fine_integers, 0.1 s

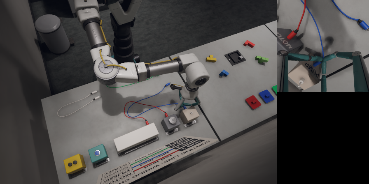R 638 65 12, 12 -1 -99, -31 95 -4, 1, tips 0 -8 166, 5 3 166, -3 5 165. Base. Camera 815 -343 910, -36 23 -90, 45 89 5
63775,6490,1235,-4820,29888,-411,61,0,-773,16557,520,339,16566,-295,543,16522,0,0,0

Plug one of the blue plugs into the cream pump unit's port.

63436,6533,1197,-4877,29962,-414,0,0,373,15888,-691,-462,15777,716,-379,15785,2,19,0
